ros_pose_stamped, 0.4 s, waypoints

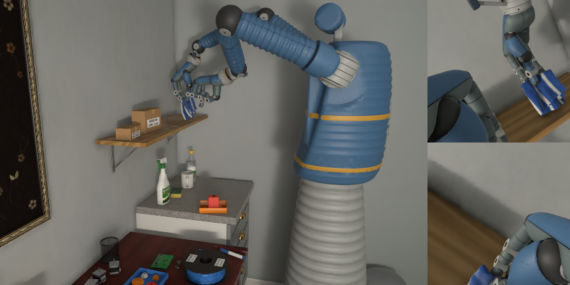R 857 -272 1455, -22 0 -97, 97 -1 -22, 0, tips 27 68 195, 37 92 200, 7 87 198, -22 86 194. L 700 -88 1444, 37 -21 -90, -90 16 -41, 0, tips 36 -69 129, 32 -76 198, 11 -70 120, -18 -65 107. Camera 128 1709 1637, 26 -94 -21, -96 -27 0
right_pose: {position: {x: 0.8572, y: -0.2716, z: 1.4545}, orientation: {x: -0.706, y: -0.699, z: 0.082, w: 0.078}}
right_gripper: {position: 0.0000}
right_thumb: {thumb_x: 0.0274, thumb_y: 0.0678, thumb_z: 0.1955}
right_index: {index_x: 0.0366, index_y: 0.0920, index_z: 0.1996}
right_middle: {middle_x: 0.0068, middle_y: 0.0874, middle_z: 0.1978}
right_ring: {ring_x: -0.0217, ring_y: 0.0857, ring_z: 0.1938}
left_pose: {position: {x: 0.7002, y: -0.0878, z: 1.4436}, orientation: {x: -0.615, y: 0.757, z: -0.204, w: 0.080}}
left_gripper: {position: 0.0000}
left_thumb: {thumb_x: 0.0364, thumb_y: -0.0693, thumb_z: 0.1290}
left_index: {index_x: 0.0318, index_y: -0.0759, index_z: 0.1981}
left_middle: {middle_x: 0.0106, middle_y: -0.0700, middle_z: 0.1200}
left_ring: {ring_x: -0.0184, ring_y: -0.0646, ring_z: 0.1066}

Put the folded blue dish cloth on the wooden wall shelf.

right_pose: {position: {x: 0.8544, y: -0.2682, z: 1.4481}, orientation: {x: -0.703, y: -0.702, z: 0.083, w: 0.081}}
right_thumb: {thumb_x: 0.0287, thumb_y: 0.0846, thumb_z: 0.1891}
right_index: {index_x: 0.0363, index_y: 0.0780, index_z: 0.1942}
right_middle: {middle_x: 0.0071, middle_y: 0.0838, middle_z: 0.1961}
right_ring: {ring_x: -0.0217, ring_y: 0.0856, ring_z: 0.1938}
left_pose: {position: {x: 0.6998, y: -0.0882, z: 1.4440}, orientation: {x: -0.615, y: 0.757, z: -0.204, w: 0.080}}
left_thumb: {thumb_x: 0.0366, thumb_y: -0.0704, thumb_z: 0.1284}
left_index: {index_x: 0.0312, index_y: -0.0770, index_z: 0.1981}
left_middle: {middle_x: 0.0104, middle_y: -0.0696, middle_z: 0.1195}
left_ring: {ring_x: -0.0186, ring_y: -0.0640, ring_z: 0.1072}
